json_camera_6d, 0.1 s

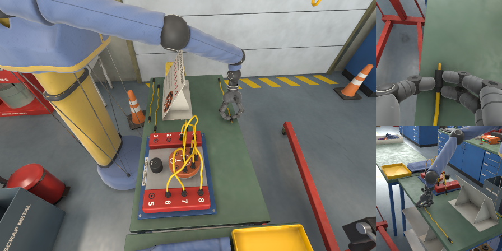R 263 -44 1098, 4 90 44, -100 5 -3, 11, tips 0 -19 159, 15 15 160, -15 14 159. Base. Camera 808, -1 -66 -75
{"arm": {"position": [0.263, -0.044, 1.098], "rotation": [0.049, 0.434, -0.900, -0.998, 0.054, -0.029], "gripper": 0.011, "thumb": [0.000, -0.019, 0.159], "index": [0.015, 0.015, 0.160], "middle": [-0.015, 0.014, 0.159]}, "base": [0.000, 0.000, 0.000]}

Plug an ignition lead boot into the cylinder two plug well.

{"arm": {"position": [0.262, -0.043, 1.099], "rotation": [0.049, 0.433, -0.900, -0.998, 0.054, -0.028], "gripper": 0.000, "thumb": [0.000, -0.015, 0.159], "index": [0.015, 0.010, 0.160], "middle": [-0.015, 0.010, 0.160]}, "base": [0.000, 0.000, 0.000]}
